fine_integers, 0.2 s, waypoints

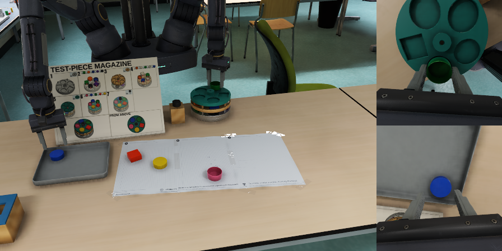R 472 -379 61, 0 0 -100, 16 -99 0, 58. L 264 279 114, 0 0 -100, -65 -76 0, 47. Base. Camera 1516 -111 722, -83 17 -53, 22 97 -3
47173,-37897,6099,-31318,-2454,-50,5805,26442,27919,11367,-29481,10844,-36,4735,0,0,0

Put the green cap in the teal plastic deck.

47175,-37904,6089,-31327,-2425,-70,5805,26437,28003,11130,-29496,10845,-31,4350,-1,-5,6
